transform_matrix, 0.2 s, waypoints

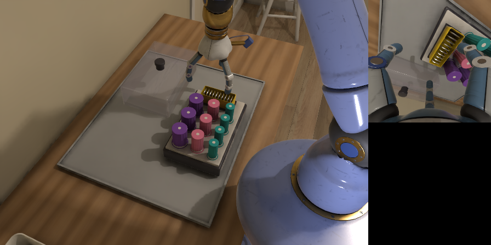R 445 -219 141, 0 -1 -100, -9 100 -1, 120, tips 0 -68 147, 59 34 147, -60 35 147. Base. Camera 144 424 780, 34 -54 -77, -85 -52 -1
matrix: -0.996 -0.089 -0.004 0.445 -0.089 0.996 -0.013 -0.219 0.006 -0.013 -1.000 0.141; gripper: 0.120; thumb: 0.000 -0.068 0.147; index: 0.059 0.034 0.147; middle: -0.060 0.035 0.147
base: 0.000 0.000 0.000

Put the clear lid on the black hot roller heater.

matrix: -1.000 0.017 -0.006 0.490 0.017 1.000 -0.012 -0.215 0.006 -0.013 -1.000 0.151; gripper: 0.104; thumb: 0.000 -0.063 0.147; index: 0.049 0.028 0.147; middle: -0.050 0.029 0.147
base: 0.001 0.000 0.000
